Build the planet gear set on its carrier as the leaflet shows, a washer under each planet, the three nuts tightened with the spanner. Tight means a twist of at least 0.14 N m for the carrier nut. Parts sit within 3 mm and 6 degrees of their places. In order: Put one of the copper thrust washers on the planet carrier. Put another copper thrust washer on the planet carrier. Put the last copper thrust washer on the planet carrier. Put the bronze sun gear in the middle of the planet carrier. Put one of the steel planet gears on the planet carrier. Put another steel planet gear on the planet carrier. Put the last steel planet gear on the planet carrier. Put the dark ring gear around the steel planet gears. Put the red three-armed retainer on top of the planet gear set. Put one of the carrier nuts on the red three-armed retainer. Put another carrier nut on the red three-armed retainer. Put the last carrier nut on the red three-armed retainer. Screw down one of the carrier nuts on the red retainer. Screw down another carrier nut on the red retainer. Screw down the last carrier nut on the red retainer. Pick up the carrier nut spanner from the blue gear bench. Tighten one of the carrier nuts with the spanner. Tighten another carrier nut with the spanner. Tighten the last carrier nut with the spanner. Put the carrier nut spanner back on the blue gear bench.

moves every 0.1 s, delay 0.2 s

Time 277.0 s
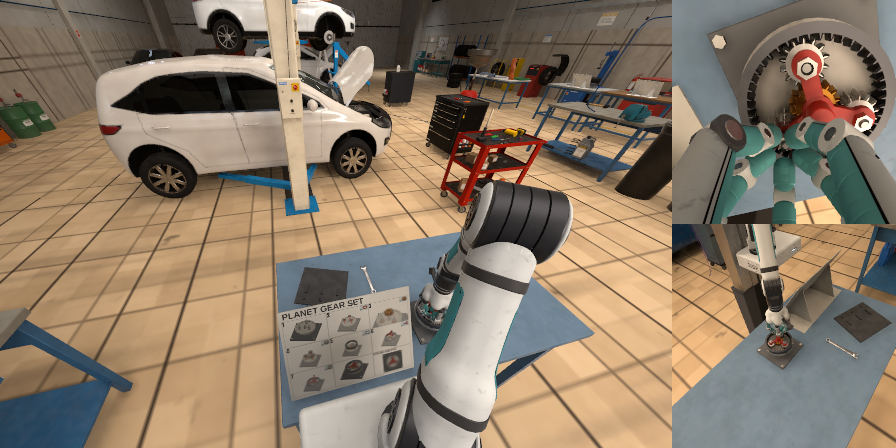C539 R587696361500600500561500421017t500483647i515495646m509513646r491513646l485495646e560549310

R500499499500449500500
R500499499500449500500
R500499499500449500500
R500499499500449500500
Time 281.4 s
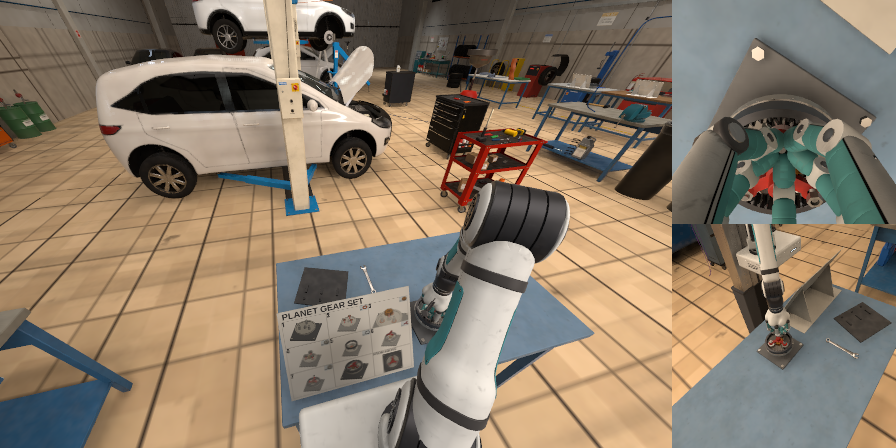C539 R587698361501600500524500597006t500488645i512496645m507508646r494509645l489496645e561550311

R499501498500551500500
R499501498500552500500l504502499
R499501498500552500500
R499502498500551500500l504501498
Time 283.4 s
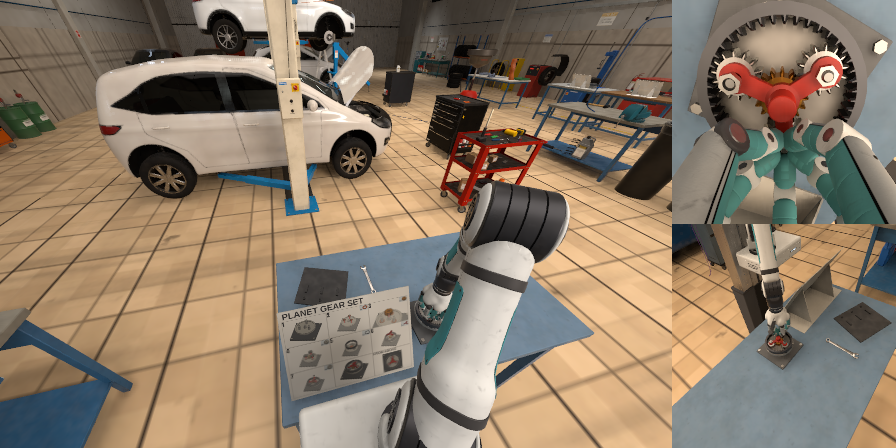C539 R587698361500600500475500403007t500488645i512495645m507508645r494510645l489497645e561550312

R499497499500449501500t500496501i504499501m503505501r498503501l496499501
R500499499500449501500r497503501l496498501
R501499499500449500500t500497501r497503501l496498501
R500499499500449500500i502500501
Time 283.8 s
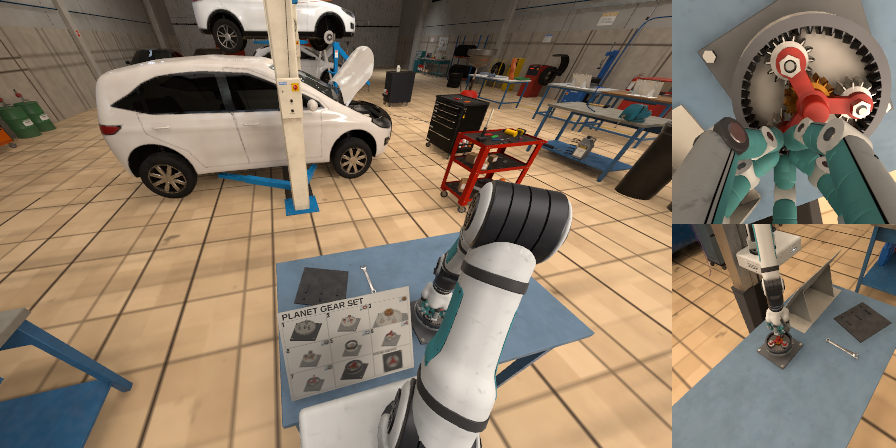C539 R587696361500600500544500410011t500486645i513495645m508510646r493511645l488496645e560549310

R500499499500449500500m500501500
R500499499500449500500t500499500m500501500
R500499499500449500500
R500500499500449500500
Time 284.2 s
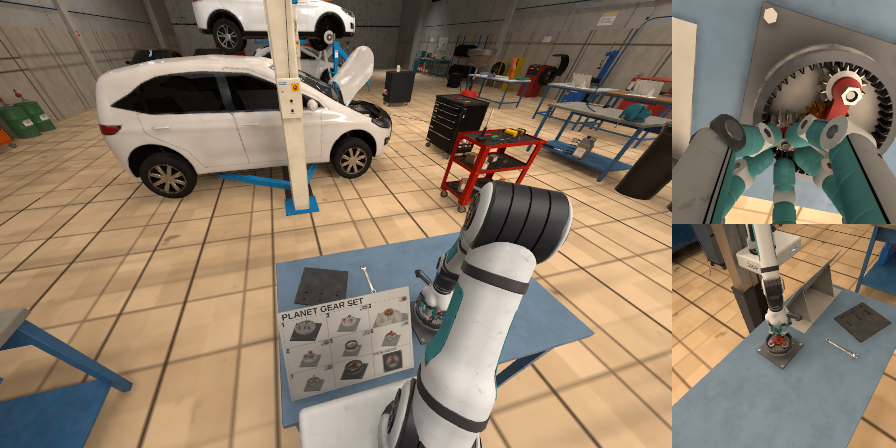C539 R587696361500600500594500467017t500483646i516495646m510513647r490514646l484495646e560549310

R500500499500449500500
R500500499500449501500
R500499499500449501500
R500499499500449500500
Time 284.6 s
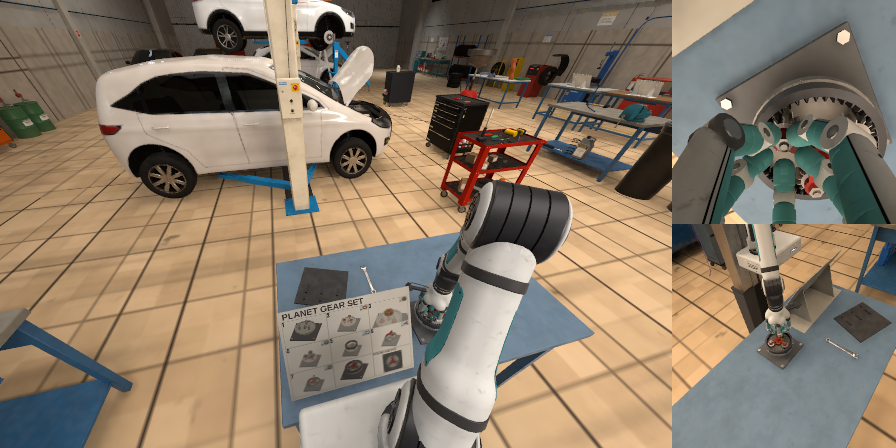C539 R587696361500600500586500551018t500482646i516495646m510514647r490514646l484494646e560549310

R500499499500449500500
R500499499500449500500
R500499499500449500500
R500500499500449500500
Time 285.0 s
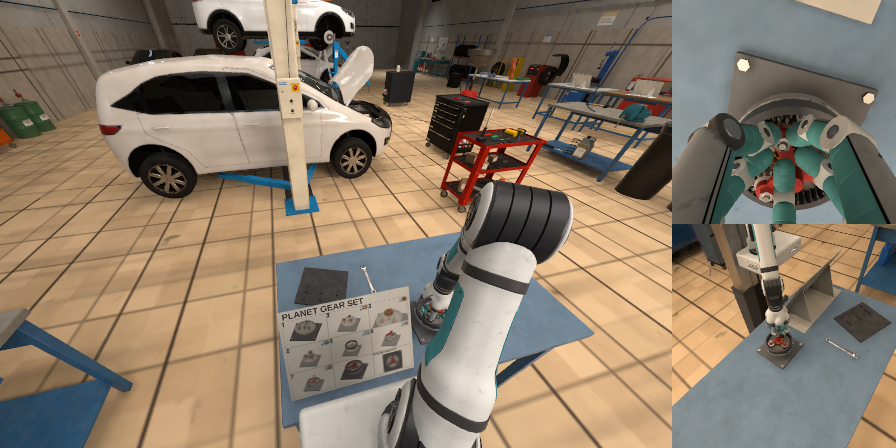C539 R587696361500600500534500594018t500482646i516495646m510514647r490514646l484494646e560549310

R500500499500449500500
R501499499500449500500
R501499499500449500500
R500500500501449500500
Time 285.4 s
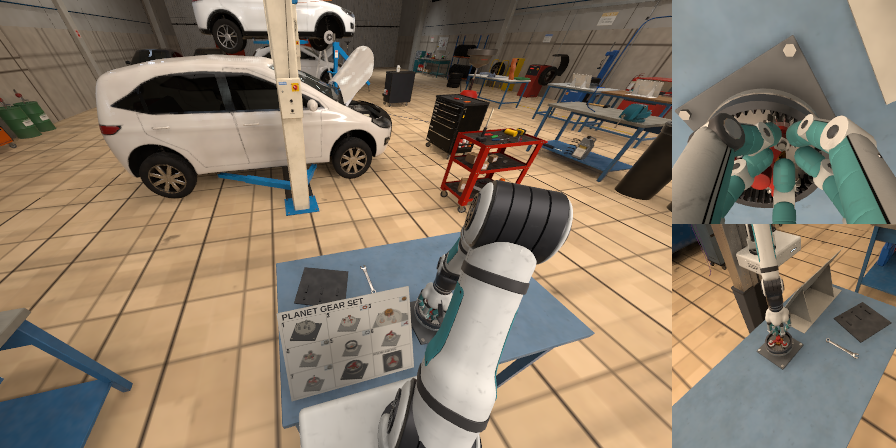C539 R587696361500600499450501587018t500482646i516495646m510514647r490514646l484494646e560549310

R500501499501449500500
R500501498500449500500
R500503499500449500500
R499504499500449500500
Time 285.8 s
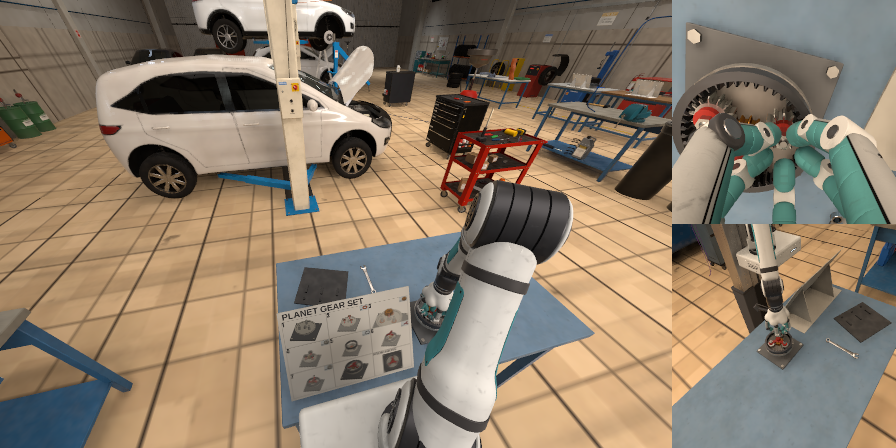C539 R587696361500600500407500536018t500482646i516495646m510514647r490514646l484494646e561549310

R499504499500449500500t500503500i497501500m498497500r501498500l502501500
R500502499500449500500t500505500i495502500m497496500r502496500l504502500
R500501499500454500500
R499501499500472500500t500500499i497501498m498497498r502498499l503501499
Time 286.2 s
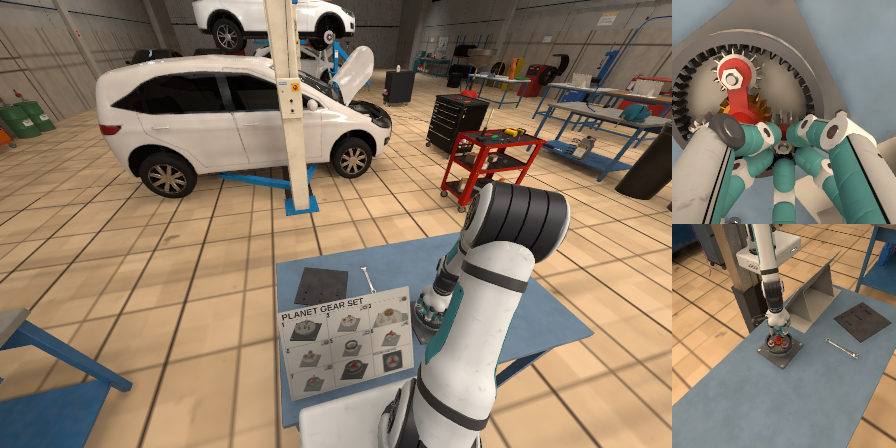C539 R587698361500600500408500460017t500484646i516495647m510513647r490514646l484495646e561550311

R499501499t500501498i495501496m497495496r503497497l504501497
hold
Rm498497498r501498498
R499500500500505500500
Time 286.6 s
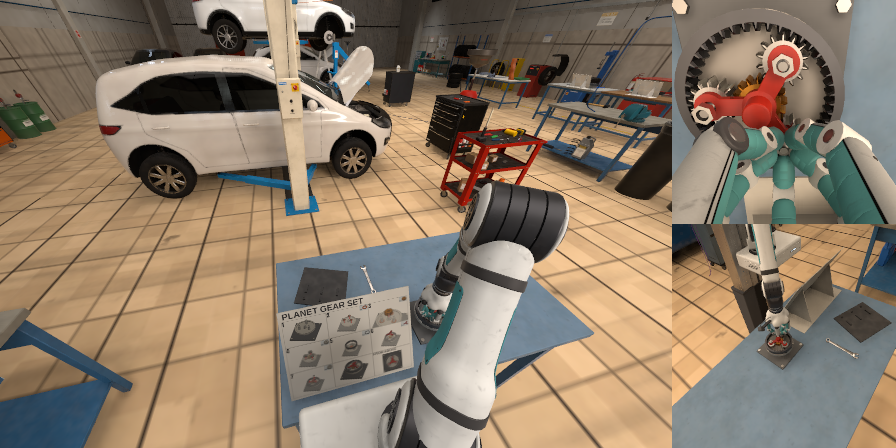C539 R587698361500600500434500424010t500486645i513496646m508511646r492510646l487496646e561550312

R500500500500524500500
R500500500500542500500
R500500500501550500500
R500500500501552500500
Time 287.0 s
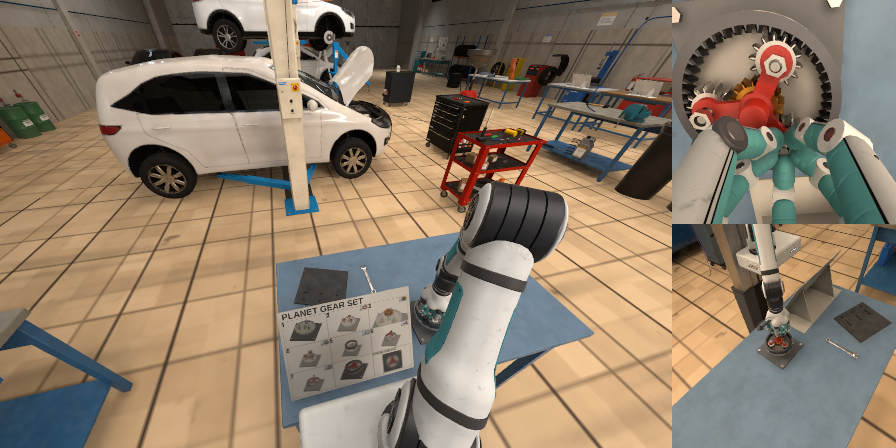C539 R587698361500600500424500436010t500487645i513495646m508510646r493510645l488496645e561550312

R500499499500552500500
R499499499500552500500t500501500i496504498r501498499l502499499
R499500500500552500500
R500500499500552500500i497502499
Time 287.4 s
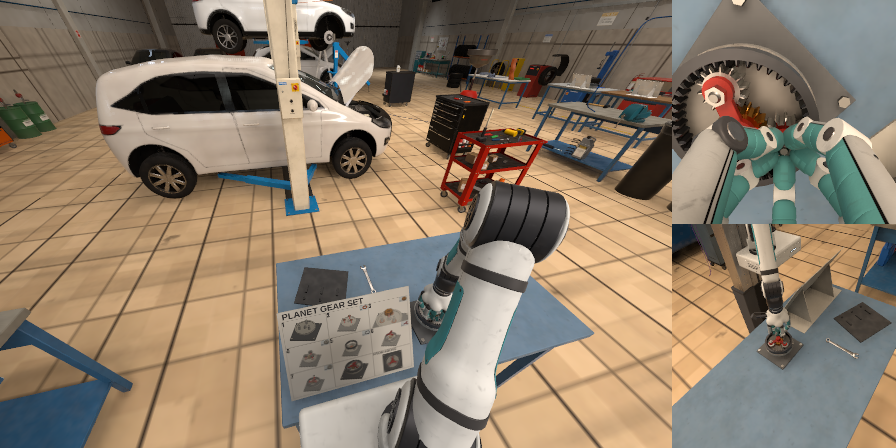C539 R587698361500600500401500516009t500487645i512495645m508510646r493510644l488496645e561550311

R500501499500552500500t500502499m497498498l501498500
R500501499500552501500
R500501499500552501500i498502499
R500501499500552500500
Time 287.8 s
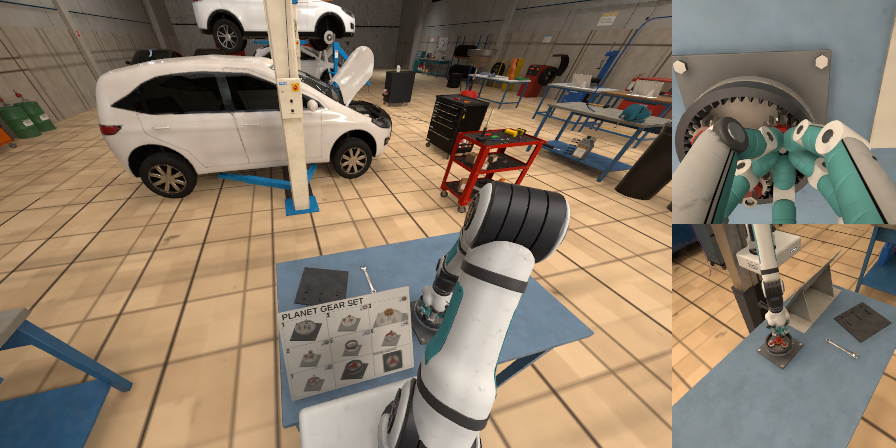C539 R587698361501600500433500575008t500487645i511496645m507509645r493510644l489496644e561550311

R500501499500551500500
R500501499500551500500t500501500i497501498l501500500
R500501499500552500500
R500501499500552500500
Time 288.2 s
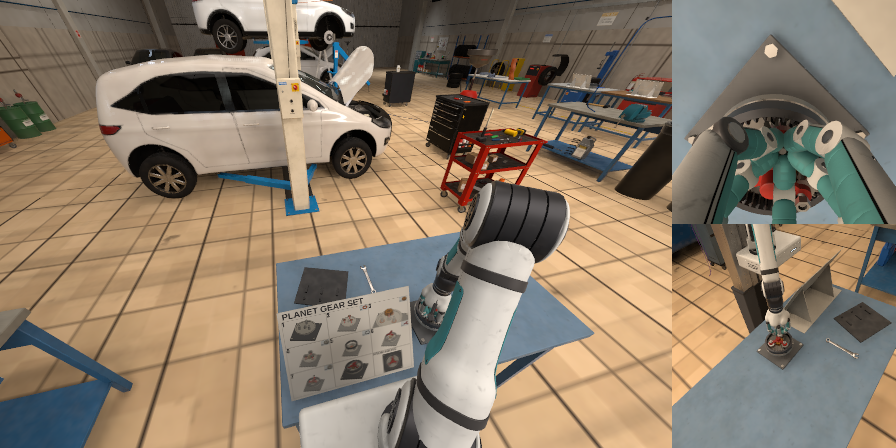C539 R587698361500600500514500599007t500487645i511496645m507509645r494509644l488496645e561550311

R500501499500552500500
R500501499500552500500r501498499
R499501499500551500500
R499501498500551500500
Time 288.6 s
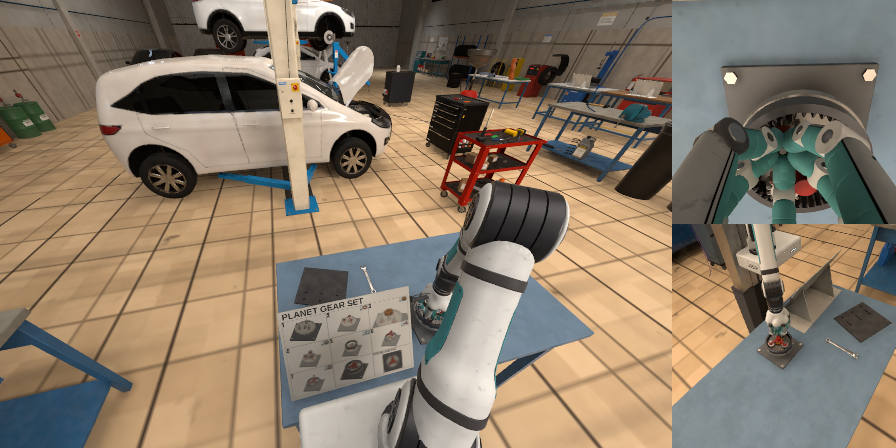C539 R587698361500600500574500568008t500487645i511496645m507509645r493509644l488496645e561550311

R500501498501552500500
R500501499501552500500l503501498
R499501499500551501500
R499501499500551501500r500498500
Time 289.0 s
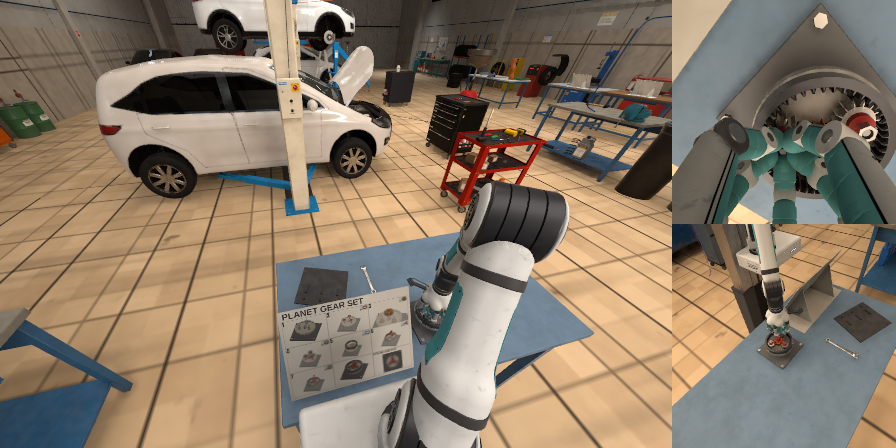C539 R587698361500600500600500496007t500487645i511496645m506509644r494510644l488496645e561550311

R499502499500552500500m498498499l503501499
R499502498500552500500
R499501499500552500500
R499501499500552500500
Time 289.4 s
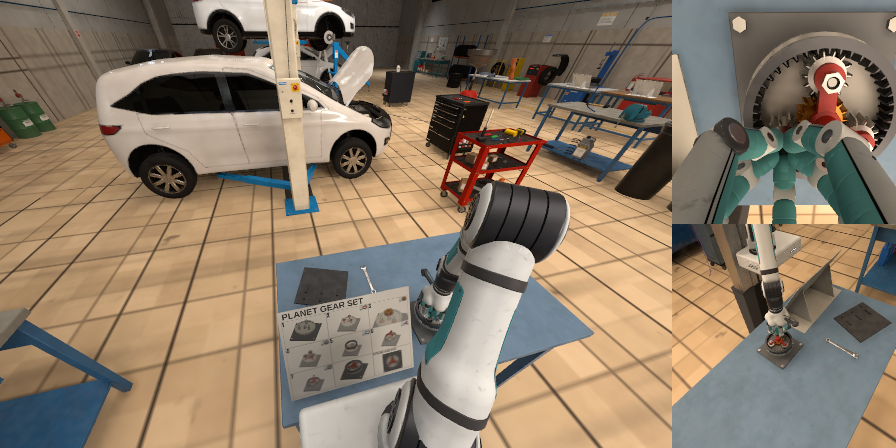C539 R587698361500600500562500421007t500487645i510496645m507509645r494510644l489497644e561550311

R499502499500551500500i498502499
R499502499500545500500
R499502499500526500500
Rr501498499
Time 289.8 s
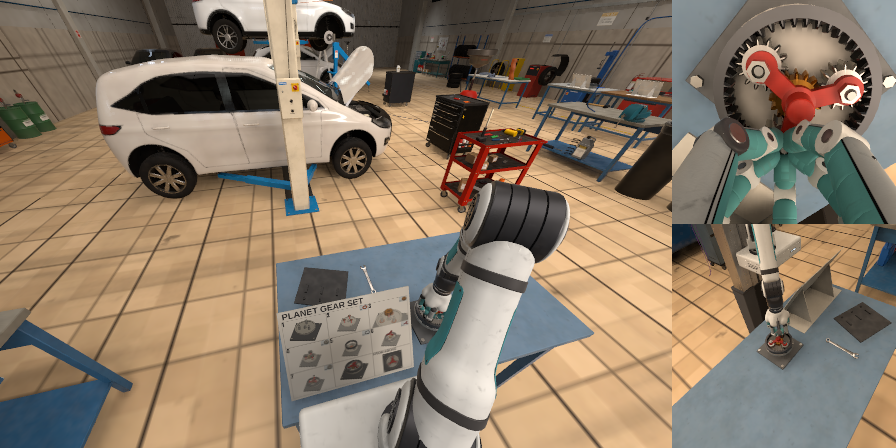C539 R587698361500600500498500400008t500487645i511495645m508508645r494510645l489497645e561550311

hold
hold
R499498499500479501500i498501499m498499499r501499499l501500499
R500494499500457501500t500501500i499500500m499500500r500499500l501500500
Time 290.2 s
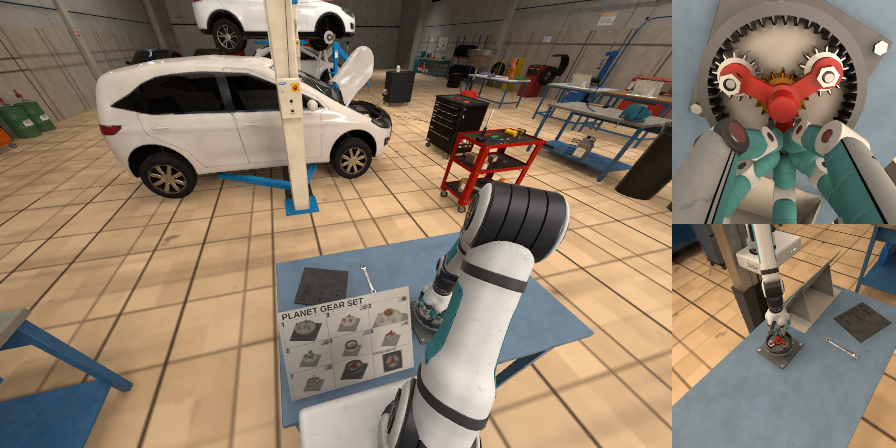C539 R587698361500600500476500403008t500487645i511496645m507509645r494510645l489497645e561550312

R500494499500449500500t500499500i502499500m501502500r499501500l498500500
R500496499500449500500t500497501i504499501m503504501r498503501l496499501
R499499499500449500500t500496501i504499501r497503501l496499501
R500499499500449500500i504500501m502503501r498503501
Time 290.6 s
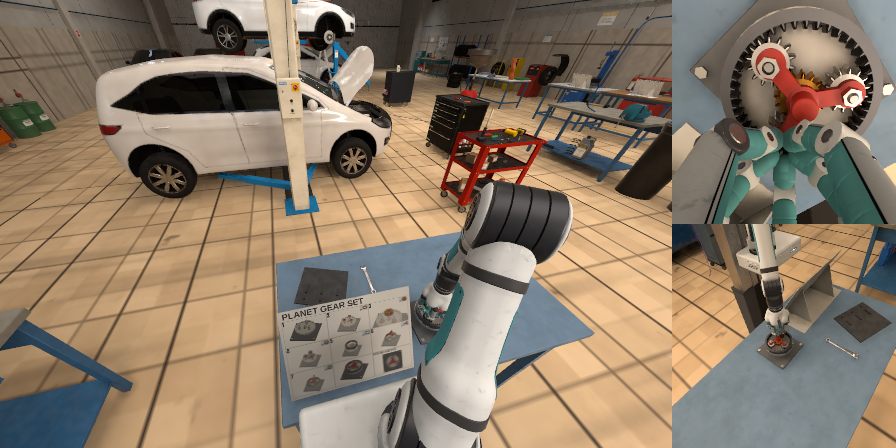C539 R587696361500600500536500407010t500486646i512495645m508510645r493510645l488496645e560549310

R500499499500449500500m501502501r498502501l498499501
R500499499500449500500
R500500499500449501500
R500500499500449501500
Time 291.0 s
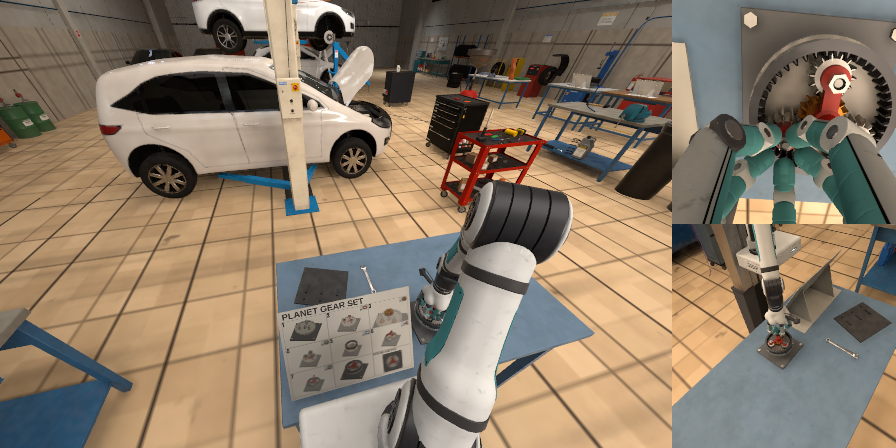C539 R587696361500600500586500450017t500483647i516495646m510513646r490513646l485495646e560549310

R500499499500449500500
R500499499501449500500
R500499499500449500500
R500500499500449500500
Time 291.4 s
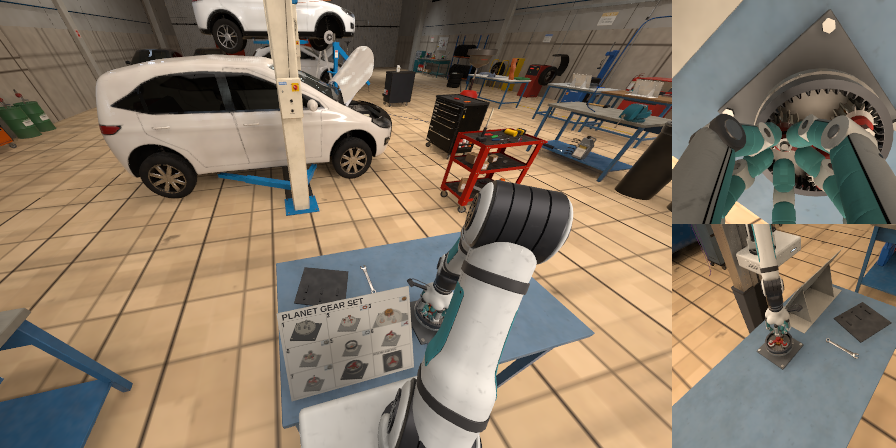C539 R587696361500600499597500525018t500483647i516495646m510514646r490514646l484495646e560549310

R500500500500449500500
R500499499500449500500
R500499499500449500500
R500499499500449500500
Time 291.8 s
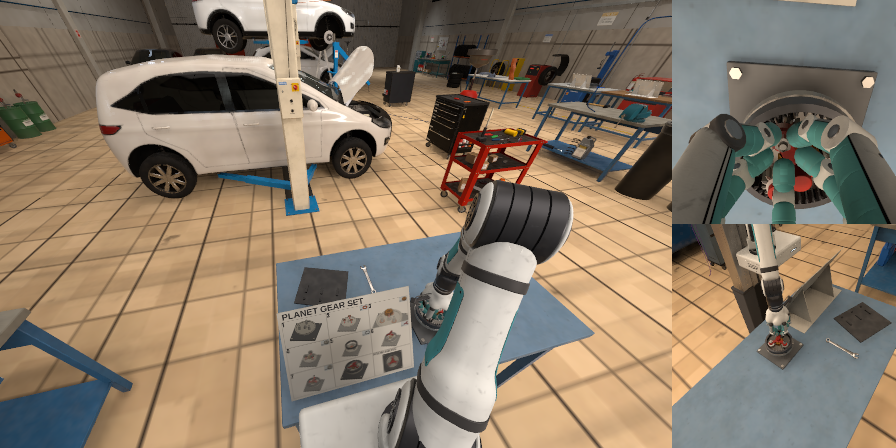C539 R587696361500600500552500586018t500483647i516495646m510514646r490514646l484495646e560549310

R500499499500449500500
R500499499500449500500
R500500499500449500500
R500500499500449500500
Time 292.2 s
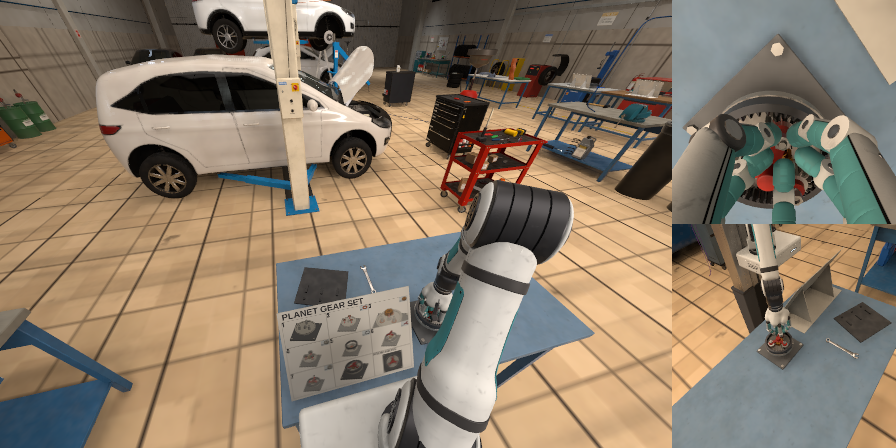C539 R587696361500600500477500597018t500483647i516495646m510514646r490514646l484495646e560549310

R500500500500449500500
R500500500500449500500
R500501499500449500500
R500503499500449500500
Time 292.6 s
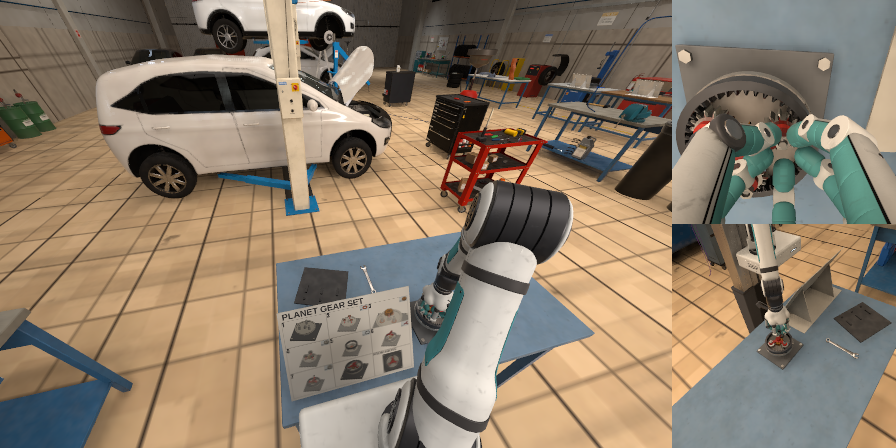C539 R587696361500600500410500545018t500483647i516495646m510514646r490514646l484495646e561549310

R499505499500449500500
R499504499501449500500t500503500i498500500m498498500r502498500l502501500
R500501498501449500500t500505500i496501500m497496500r503497500l504501500
R500501498500454500500r503496500
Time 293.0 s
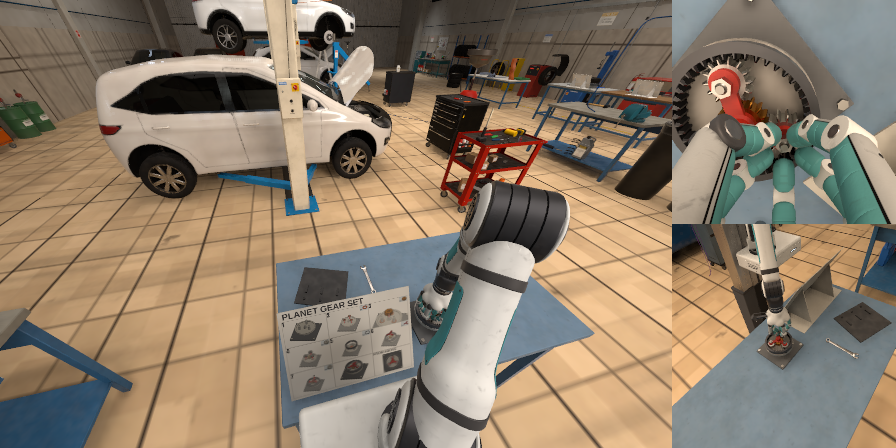C539 R587698361500600500402500478018t500483647i516495646m510514646r490514646l484495646e561550312

R500501499500473500500t500500499i499500499m499499499r501499499l502501499
R499501499500491500500t500502498i496501497m497496497r502496497l504502497
hold
Rt500503499m497495497r502497498l504501498
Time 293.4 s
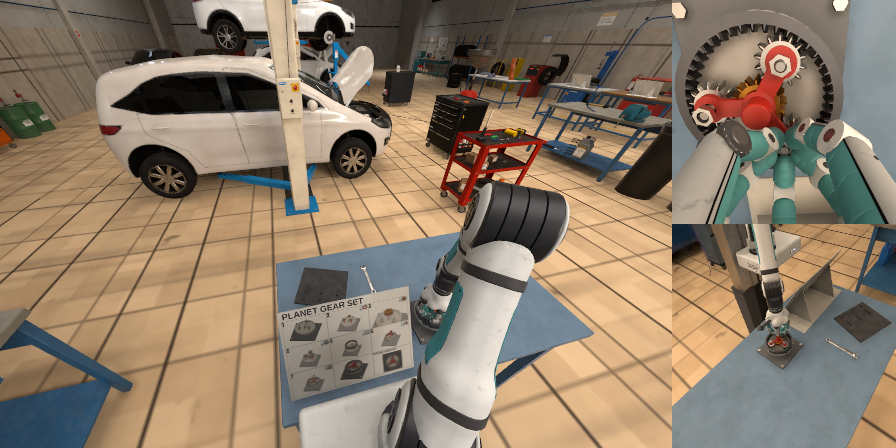C539 R587698361500600500433500425011t500487646i514496646m508511647r492511647l487496646e561550312

R500500499500506500500
R500500499500524500500
R500500500500542500500
R500500499500551500500
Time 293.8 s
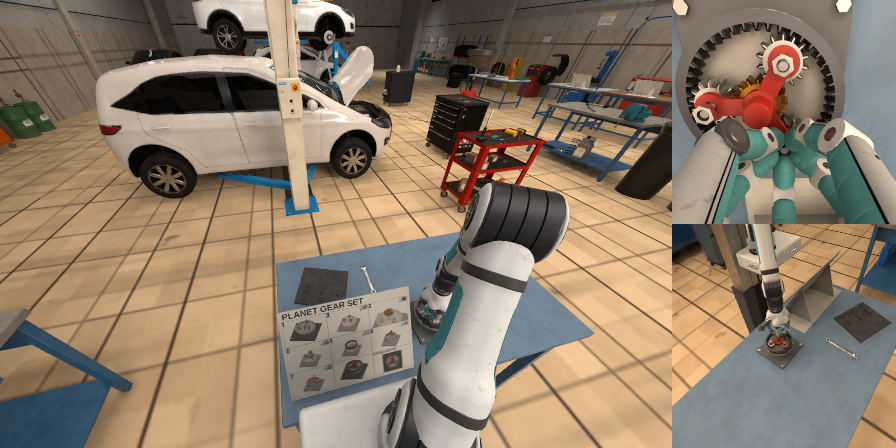C539 R587698361500600500432500426009t500487646i513496645m508511646r493510645l488496645e561550312

R499500499500553500500
R499500499500552500500
R499501499500552500500i498502500m497498499r502497499l504501498
R499501499500553500500
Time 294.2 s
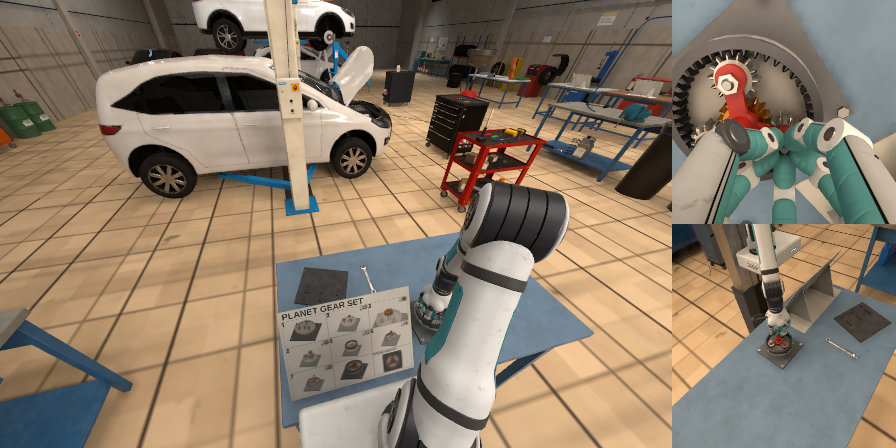C539 R587698361501600500401501487008t500487646i512495645m508509645r493510645l489496645e561550312

R499501499500553500500
R500502498500552500500
R500502498500552501500
R499502499501552501500
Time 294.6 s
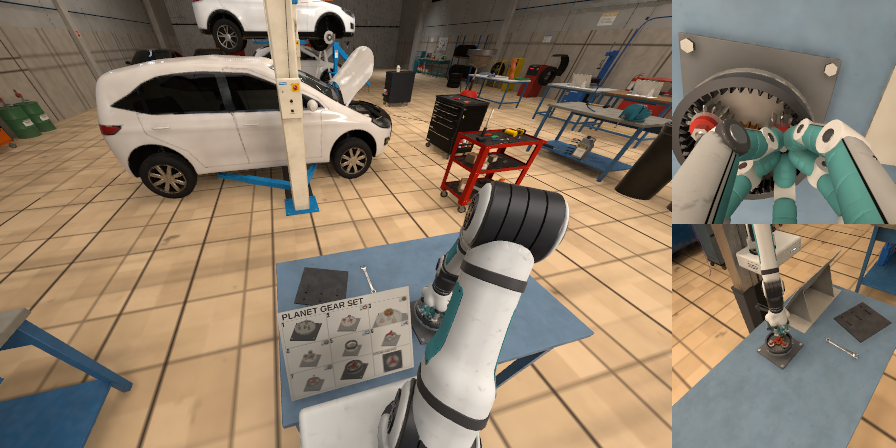C539 R587698361501600500420501560007t500487646i512495645m508509646r494509645l490497645e561550312

R499502499500552500500i497501498m497498498l503499499
R499502498500553500500
R499502498500553500500
R499502499500552501500
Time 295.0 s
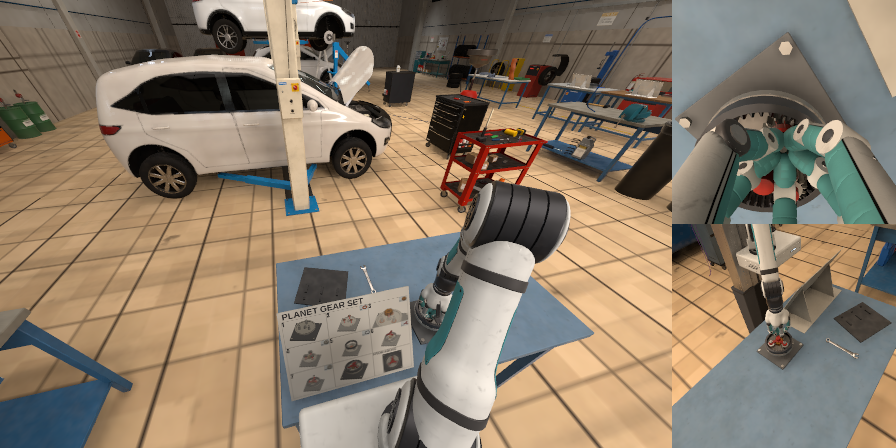C539 R587698361500600500485500599007t500488645i512496645m507509646r494509645l489497645e561550311

R499502499500552501500
R499502499500553500500
R498502499500553500500
R498502499500552500500m497497498l504499499
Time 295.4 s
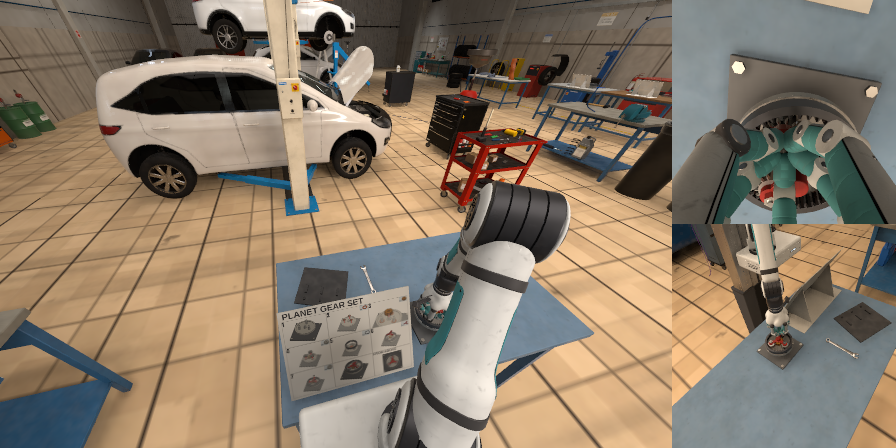C539 R587698361500600500558500581007t500488645i511496645m507509645r494509645l489497645e561550311

R499502499500552500500r501497498
R499502499500552500500l503498499
R499502499501552500500t500502499
R499502500501553500500l502500499
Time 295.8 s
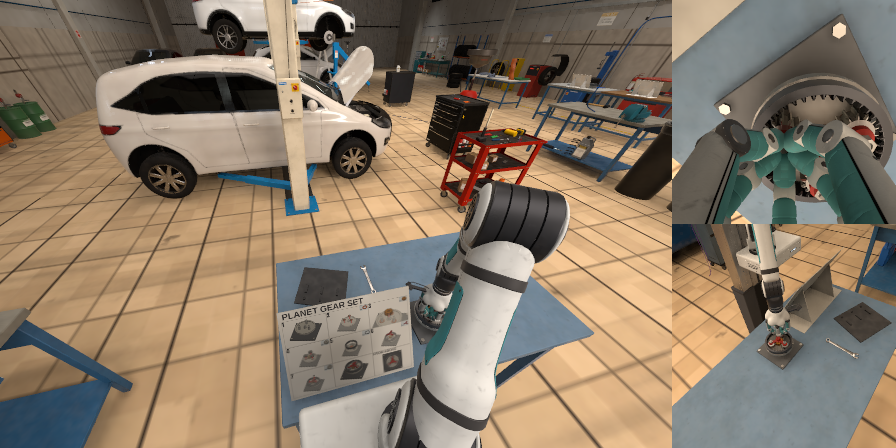C539 R587698361500600499599500517006t500488645i511496645m507509645r494509645l490498644e561550312

R499502499500553501500
R499502499500552501500m497498498
R499502499500552500500
R499502499500552500500
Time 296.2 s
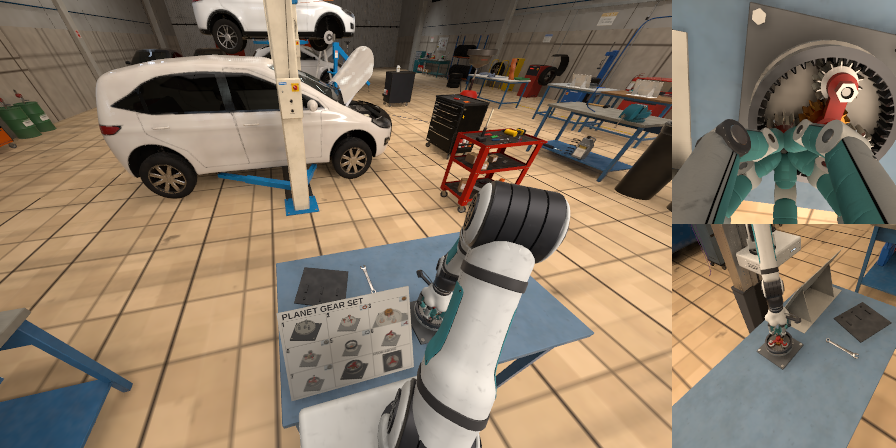C539 R587697361500600500576500435006t500488645i511496645m508508645r494509644l490497644e561550311

R499502499500552500500
R499502499500553500500
R499502499500546500500
R499502499500527500500
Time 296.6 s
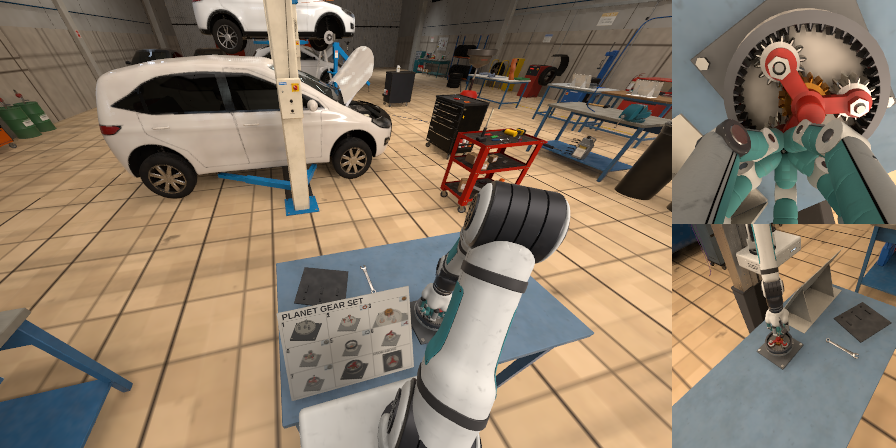C539 R587697361500600500519500402006t500488645i511496645m507508644r495510644l490497644e561550311

hold
hold
R499498499500479500500m498498499
R499494499500458500500t500501500i499501500m499499500r500499500l501500500
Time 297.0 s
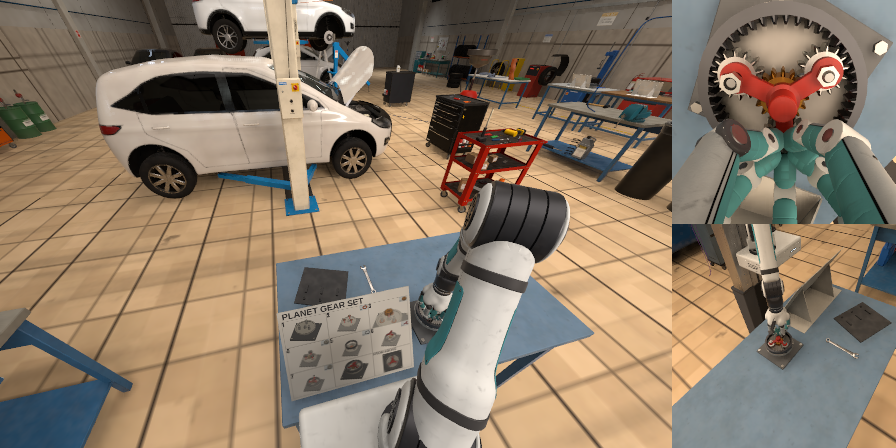C539 R587698361500600500476500403006t500488645i511495645m507508644r494509645l490497644e561550311

R500494499500450500500t500498500i502500500m501501500r499501500l498499500
R500497499500449500500t500496501i504499501m502504501r497503501l495498501
R500499499500449501500t500496500m502504501r497503501l495498501
R500499499500449501500i503500501m502504501r497503501
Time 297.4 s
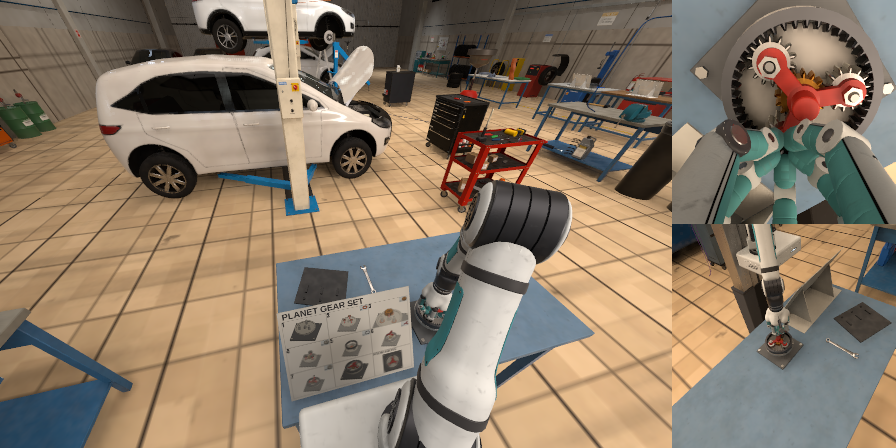C539 R587696361500600500535500406009t500487646i513495645m508509645r493510645l489496645e560549310

R500499499500449500500t500498500i502500501l498499501
R500499499500449500500
R500500499500449500500l499500501
R501500499501449500500
